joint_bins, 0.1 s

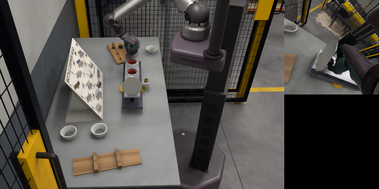R joints 43 83 62 90 -67 97 -157, 436 -78 154, -1 0 -100, -95 -30 1, 13, tips 8 28 125, 22 68 126, 6 45 69, -10 42 61, -22 41 56. Torso joints 865. Base. Camera -147 1282 1033, 27 -72 -63, -93 -36 0

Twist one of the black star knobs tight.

128 128 128 128 128 128 128 0 129 128 128 128 128 128 128 128 128 128 128 128 128 128 128 128 128 128 128
